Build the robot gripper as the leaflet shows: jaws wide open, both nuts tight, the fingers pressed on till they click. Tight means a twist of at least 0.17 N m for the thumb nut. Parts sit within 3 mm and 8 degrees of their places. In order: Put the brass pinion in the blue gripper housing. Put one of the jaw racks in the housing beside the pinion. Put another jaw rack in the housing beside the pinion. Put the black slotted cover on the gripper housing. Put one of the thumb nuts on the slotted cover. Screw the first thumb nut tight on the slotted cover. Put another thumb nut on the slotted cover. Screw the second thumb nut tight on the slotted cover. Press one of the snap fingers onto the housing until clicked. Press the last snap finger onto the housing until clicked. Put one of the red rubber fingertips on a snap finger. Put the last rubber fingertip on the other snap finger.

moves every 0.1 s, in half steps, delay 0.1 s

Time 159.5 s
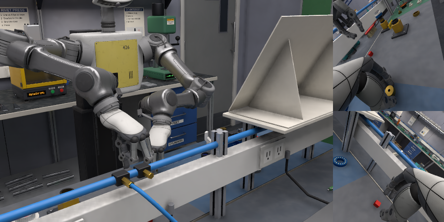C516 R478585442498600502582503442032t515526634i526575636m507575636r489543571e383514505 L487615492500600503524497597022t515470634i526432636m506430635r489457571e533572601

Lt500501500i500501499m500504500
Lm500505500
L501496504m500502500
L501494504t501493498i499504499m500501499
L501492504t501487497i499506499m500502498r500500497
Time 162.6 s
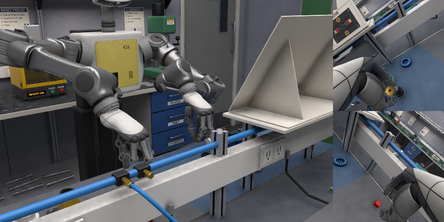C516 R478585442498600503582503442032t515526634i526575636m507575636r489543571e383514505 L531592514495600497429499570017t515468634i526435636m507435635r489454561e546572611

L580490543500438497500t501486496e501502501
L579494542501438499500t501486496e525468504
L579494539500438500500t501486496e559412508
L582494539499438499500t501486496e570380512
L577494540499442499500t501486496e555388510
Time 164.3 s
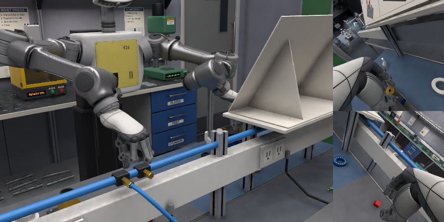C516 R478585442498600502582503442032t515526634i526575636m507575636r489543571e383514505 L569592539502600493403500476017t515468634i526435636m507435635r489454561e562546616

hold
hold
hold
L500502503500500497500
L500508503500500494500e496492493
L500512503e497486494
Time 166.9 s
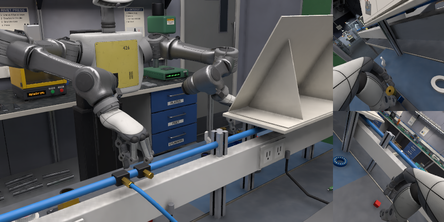C516 R478585442498600503582503442032t515526634i526575636m507575636r489543571e383514505 L569596539504600494403502476017t515469634i526436635m507436635r489454560e563540616

Lt502487497e497494494
L501500504t502485496
Lt502485496i499509496m499504498
Lt502485496
L500500503501524499500t502485496e509476510
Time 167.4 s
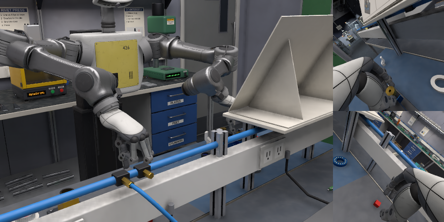C516 R478585442498600503582503442032t515526634i526575636m507575636r489543571e383514505 L569597539504600494403503476017t515469634i526436636m507436635r489454560e563539616

L501498501503568497500e532454541
L501498501507602496500e545464567
L501498501507616496500
L501500501506620495500
L499498501504620496500e541482587
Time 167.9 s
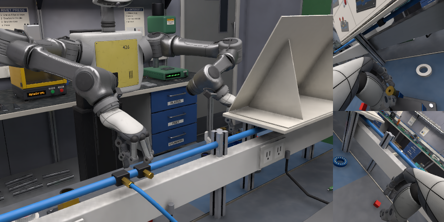C516 R478584442498600502582503442032t515526634i526575636m507575636r489543571e383514505 L570597535503600496407504536017t515469634i526436635m506436635r489454560e571532627

L499498501504618496500e532472579
L496498501504618496500e521464562
L496498501504610496500
L496498501504594499500
L496498504503580500500
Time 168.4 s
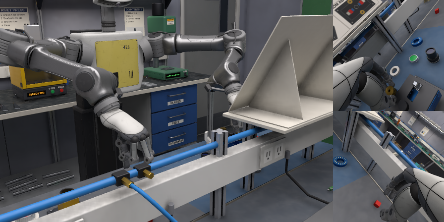C516 R478585442497600502582504442032t515526634i526575636m507575636r489543571e383514505 L566597529506600499483502599016t515468634i526436635m506436635r489454560e577523645

L497498503501572499500
L499498501503564497500
L496498501503560497500e493512474
L494498503503560497500e503564486
L497500503506572497500e500596476
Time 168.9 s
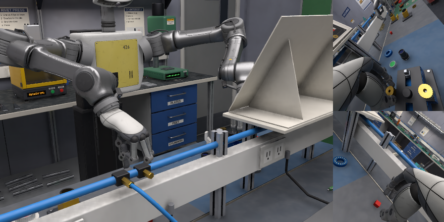C516 R478584442498600502582503442032t515526634i526575636m507575636r489543571e383514505 L563597528507600498544499590016t515469634i526436635m506436635r489454560e575513641

L496500504507592496500
L494498505506590497500t502485496m501503499
L494498503504554499500
L496498504
L496498504503502500500
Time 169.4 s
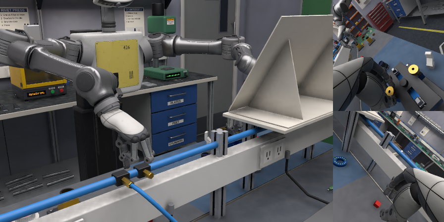C516 R478585442497600502582504442032t515526634i526575636m507575636r489543571e383514505 L559597530508600496589495545017t515469634i526437634m507436635r489454560e573529632

hold
hold
Lt501491498i499504499m500501499
L498496504t500499500i500501500m500501500
L504496504507500505500t500501500i500499500m500499500
L510498502509492510500i500499500m500499500
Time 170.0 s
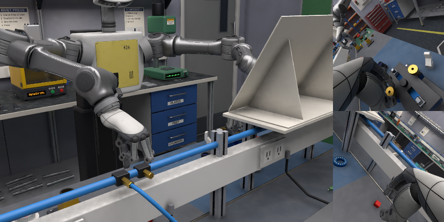C516 R478585442497600502582504442032t515526634i526575636m507575636r489543571e383514505 L558597530507600497589495544018t515471635i526437635m507436635r489454560e573529632

L510500502507454510500i500499500m500499500
Re509506498 L508498503503414503500t500501500i500499500m500499500e523464555
L505496509500404500500t499504500i500497500m500496500e524442559
L501496507497416500500t500503500i499495500m500492500r500502505e510430537
L498498504497426500500t500501500i499495499m500492500e499432517
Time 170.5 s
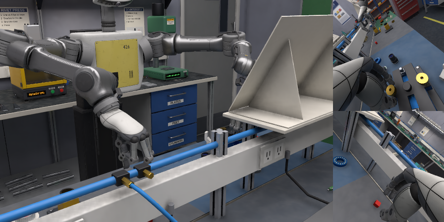C516 R478584442497600502582503442032t515526634i526575636m507575636r489543571e383514505 L562597529501600504560496580024t515472635i527431636m507433635r489454560e575523638

L500498503497430500500t500499500i498495500r500501506e494440505
L496498504497434500500t500498500m500499500r500501506e496464501
L494500505499438501500i500500501m500501500r500501506
L496498504497434500500i500501500m500502500
L498500504499416499500
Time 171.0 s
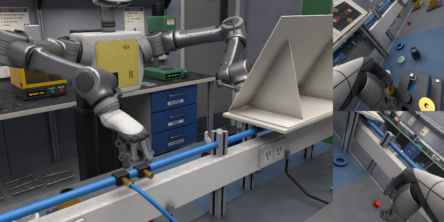C516 R478585442498600503582503442032t515526634i526575636m507575636r489543571e383515505 L566597529499600504503496600031t515472635i525425635m507426635r489456569e575511642

L497498503499396499500r500500501e493538466
L496498501499384499500e480526440
L494498500499382499500e467518416
L494498500500382497500e458516406
L496496501503382497500t500501500e448516399
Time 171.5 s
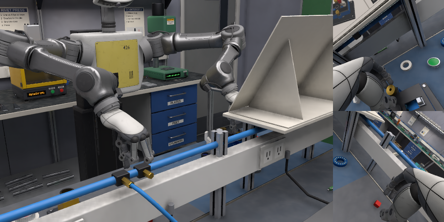C516 R478585442497600502582504442032t515526634i526575636m507575636r489543571e383515505 L570598534496600500424497564028t515471634i525427635m507427635r489457571e573519634

L497500503503384497500e440520395
L496498501503390497500e438522405
L494498503504430499500
L496500504504472499500
hold
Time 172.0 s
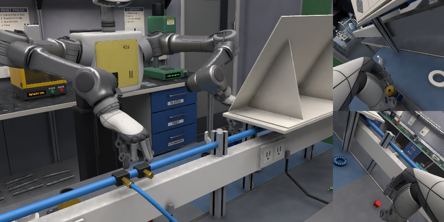C516 R478585442497600503582504442032t515526634i526575636m507575636r489543571e383515505 L568598539497600498403497478029t515472634i525427635m507427635r489457571e562523613

hold
hold
hold
hold
L499500501
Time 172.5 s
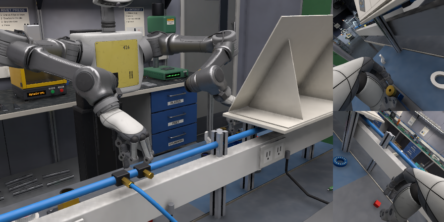C516 R478585442498600502582503442032t515526634i526575636m507575636r489543571e383515505 L568597539498600499403498475029t515472634i525427635m507427635r489457571e561523612

hold
hold
hold
Lt501496500i500503500m500504500
L500500503t501494500i500504500m500505500
Li500504500m500505500
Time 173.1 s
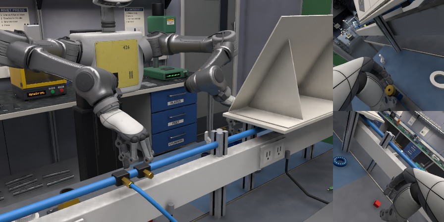C516 R478585442498600502582503442032t515526634i526575636m507575636r489543571e383515505 L568597539498600499403498476025t515470634i525428635m507429635r489457571e561524612

Lt501495500i500505500m500505500
Lt500501500i500505500m500501500
Lt500497499i500501500m500502499
Lt501491498i500502499m500504498r500500499
L500498503499508501500t502485496i499504498m499506497r500500497
L500498503499546501500t501488497m499505498
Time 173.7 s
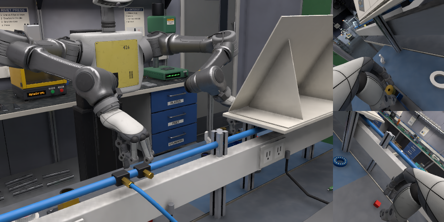C516 R478585442497600502582503442032t515526634i526575636m507575636r489543571e383515505 L568598538498600499403498476019t516467634i526431635m507432635r489457571e561524612

L503498503500588500500t501489497i499505499m500506498r500500497e543486561
L504498504500612500500t501489497r500500497e552482580
L503498506499618501500t501487496i499505499m500506498r500500497e550486587
L501498504499618501500t501485495i499506498m500507497r500500497e547490593
L503498503499618501500t501485495r500499497e537492585
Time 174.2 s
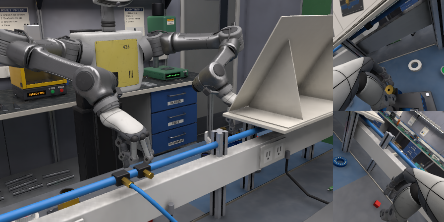C516 R478584442497600502582503442032t515526634i526575636m507575636r489543571e383514505 L569598534498600501416497555017t516466634i525432635m507433635r489456566e570520627

L503498503499620501500t501485496r500499497e528486572
L503498503497616503500t501485496r500499497e515474546
L501498501497594503500t501485496m500506498e501460516
L501498501497572503500t501485496r500499498e488450490
L501498501499560501500t501485496
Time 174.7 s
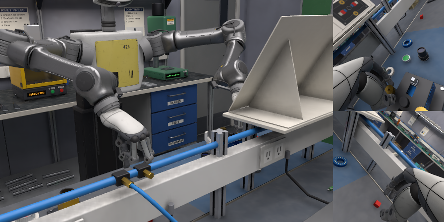C516 R478584442497600502582503442032t515526634i526575636m507575636r489543571e383514505 L566598530499600503496497600017t516466634i525433635m507433635r489455561e576513642

L503498500499556501500t501485496r500498499e486478475
L503498500500558500500t501486496e502534487
L500498500500562500500t501485495e514586498
L500498500501566501500t501485495e510608491
L501498501501574501500t501485495e497604470
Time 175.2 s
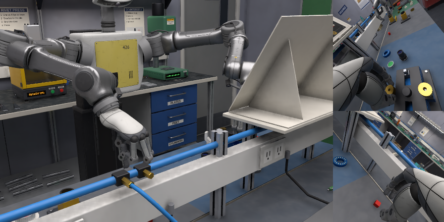C516 R478584442498600502582503442032t515526634i526575636m507575636r489543571e383515505 L563598529501600503547497588017t516466634i525433635m507433635r489453560e575514640

L500498500501592501500t501485495e476586435
L497496500500592503500t500486496e463560415
Re510498499 L497498500500558503500t500486496e469530436
Lt500486496
L497496503t500485496
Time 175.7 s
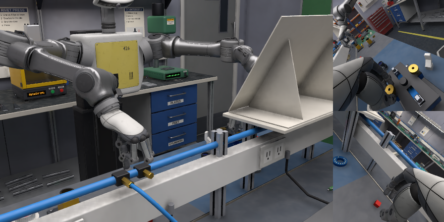C516 R478585442498600503582503442032t515526634i526575636m507575636r489543571e383515505 L560598530502600501590498544017t516466634i525432635m507433635r489453560e571532629

Lt500486496
Lt500487496i499506498m499505498
Lt500492498i500503499m500503499
L499496501t500499500i500501500m500501500
Lt500501500i500499500m501499500
Lm500499500
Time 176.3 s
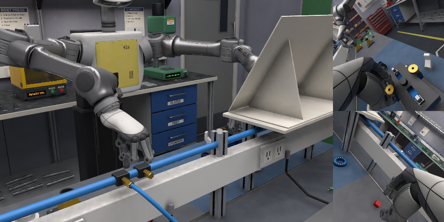C516 R478585442497600502582503442032t515526634i526575636m507575636r489543571e383514505 L560598530502600502590498544018t516466634i526432635m507433635r489453560e571531628

L498498504500482500500i500499500m500498500
L501498504500440500500t500500499i500498500
Re509506498 L503498506500408500500t500503499i500495500m500496500e529460568
L498496507499410501500m500496500e520440555
L496496504497422500500t499504500r500501501e503418524
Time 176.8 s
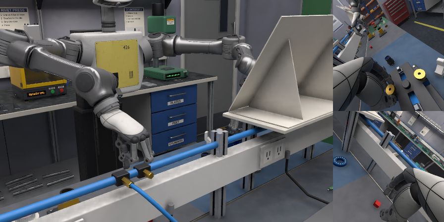C516 R478585442497600503582504442032t515526634i526575636m507575636r489543571e383514505 L562598529501600504568496573023t515468634i526429635m507430635r489453560e575527637

L497498503497430500500i500500501r500502505e487398498
L500496503497436500500t500501500i500501500r500503507e482410489
L498498507499440501500r500503507e492458497
L495502507500442500500r500501506
L497500506499442499500r500500504
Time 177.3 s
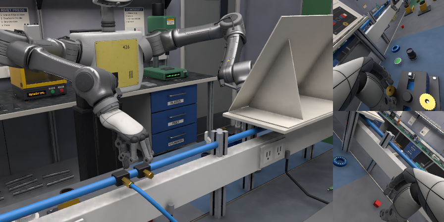C516 R478585442497600503582504442032t515526634i526575636m507575636r489543571e383514505 L565597529499600504513497599029t515472634i526427635m507427635r489456567e574507640

L498500504497424500500
L500498503497400500500e498544477
L499498501499386499500r500500501e483528445
L496498498500384500500e468516418
L494500500501382499500t500501501e459514408
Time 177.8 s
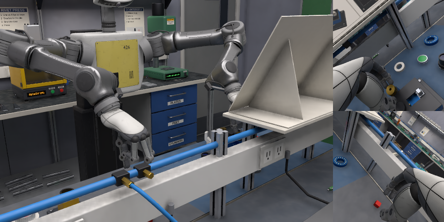C516 R478585442497600502582504442032t515526634i526575636m507575636r489543571e383515505 L569597532497600501442497581027t515471633i526427635m507427635r489456571e574515638

L496500501501382499500e448514399
L497500503504382499500e440520395
L499496501504386499500e437522401
L496500504504420499500e451520428
L496500504504464499500
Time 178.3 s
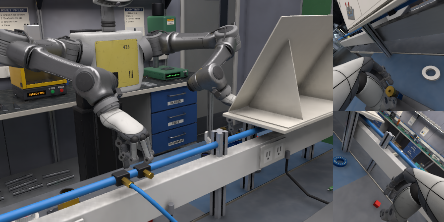C516 R478584442498600502582503442032t515526634i526575636m507575636r489543571e383514505 L569597538497600497400496491028t515472634i526427635m507427635r489456571e563519615

hold
L500498506
hold
hold
Lt501497500i500502500m500503500
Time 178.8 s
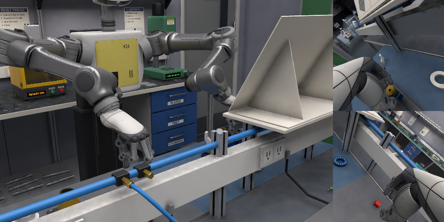C516 R478584442497600502582503442032t515526634i526575636m507575636r489543571e383514505 L568597539498600498403497475028t515472634i526427635m507427635r489456571e560520611

L500500503t501494500i500504500m500505500
Lm500505500
Lt501495500i500504500m500505500
L500500503t500501500i500504500m500501500
Lt500499499i499500500m500501499
Lt501493498i499502499m500503498r500500499
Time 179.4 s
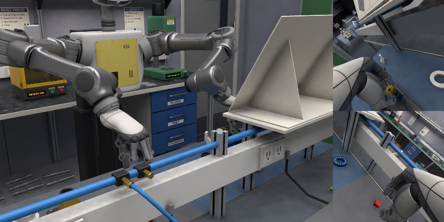C516 R478585442497600502582503442032t515526634i526575636m507575636r489543571e383514505 L568598539498600498403497476020t515468635i526432636m507432636r489456571e560520611

L500498503500508500500t501487497i499504499m499506498r500500497
L501498504499546501500t501484496i499506498m499507498
L501498504497588500500t501486496r500500497
L503498506497612500500t501486496i499507498m500507497r500500497e552484580
L503498503499618501500t501486496r500500497e548484586
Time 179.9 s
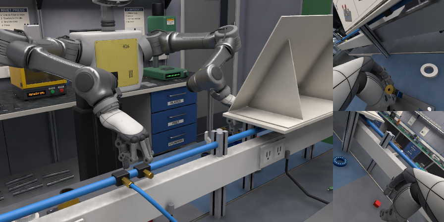C516 R478585442498600503582503442032t515526634i526575636m507575636r489543571e383514505 L569598536497600499401497516017t516466634i525431635m506433635r489456568e565519618

L501498501499620501500t501486496r500500497e544492587
L501498501499620501500t501486496r500499497e539496584
L500498503499618501500t501486496m500505498r500499497e527490568
L500498503497614503500t500486496r500499497e514476544
L499498501497592503500t500486496r500499497e498462513
